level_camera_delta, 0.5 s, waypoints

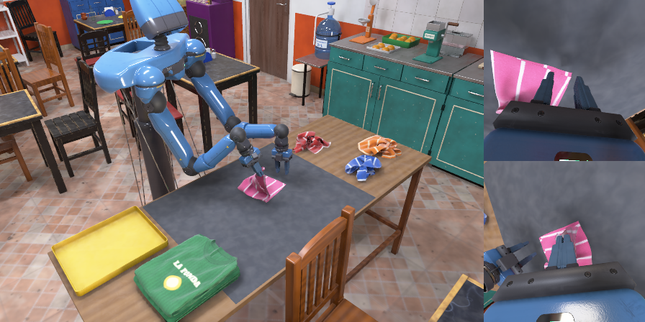R 50 1017 1405, 43 90 -8, -73 30 -62, 2. L 174 1111 1551, 4 99 -12, 87 -10 -49, 40. Base. Camera 1981, -2 56 83, 100 3 0

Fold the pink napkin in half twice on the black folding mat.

R449511445496501503504 L498506482510521500502 B500500500
